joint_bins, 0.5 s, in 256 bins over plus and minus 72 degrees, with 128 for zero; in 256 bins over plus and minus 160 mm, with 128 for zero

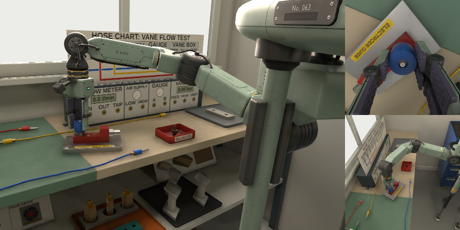R joints -21 106 -87 71 -75 98 -44, 549 512 81, 0 0 -100, 68 73 0, 34. Torso joints 563. Base. Camera -348 444 392, 92 -24 -30, -24 -97 5

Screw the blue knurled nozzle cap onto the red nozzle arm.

129 133 121 129 135 122 233 64 128 128 128 128
